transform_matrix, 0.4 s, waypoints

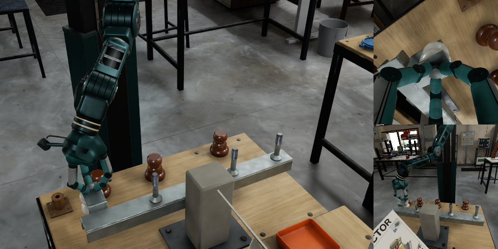R 386 -446 165, 1 1 -100, -17 99 1, 14, tips 0 -15 151, 13 8 151, -13 8 152. Base. Camera 1074 -874 878, -55 62 -56, 74 67 1
matrix: -0.986 -0.169 0.006 0.386 -0.169 0.986 0.007 -0.446 -0.007 0.006 -1.000 0.165; gripper: 0.014; thumb: 0.000 -0.015 0.151; index: 0.013 0.008 0.151; middle: -0.013 0.008 0.152
base: 0.000 0.000 0.000

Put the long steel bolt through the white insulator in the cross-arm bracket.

matrix: -0.990 -0.140 0.007 0.385 -0.140 0.990 0.007 -0.446 -0.008 0.006 -1.000 0.174; gripper: 0.019; thumb: 0.000 -0.019 0.152; index: 0.016 0.009 0.152; middle: -0.016 0.009 0.152
